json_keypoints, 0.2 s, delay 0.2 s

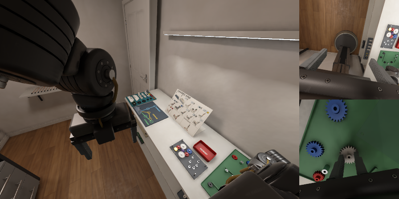R 109 -750 29, 0 0 -100, -81 59 0, 26. L 317 -2 537, 0 0 -100, 0 -100 0, 110. Base. Head -23 34. Camera 132 -35 799, 76 -32 -57, -39 -92 0
{"right": {"points": [109.2, -750.4, 149.2, 127.6, -763.9, 29.2, 90.7, -736.9, 29.2]}, "left": {"points": [316.6, -1.5, 656.6, 316.6, -66.5, 536.6, 316.4, 63.5, 536.6]}, "base": [0.0, 0.0, 0.000], "head": [-0.399, 0.601]}

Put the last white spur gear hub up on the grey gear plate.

{"right": {"points": [109.2, -750.8, 146.9, 117.1, -756.9, 26.9, 101.0, -745.0, 26.9]}, "left": {"points": [316.5, -1.3, 656.6, 316.6, -66.4, 536.6, 316.2, 63.6, 536.6]}, "base": [-0.1, 0.0, 0.000]}
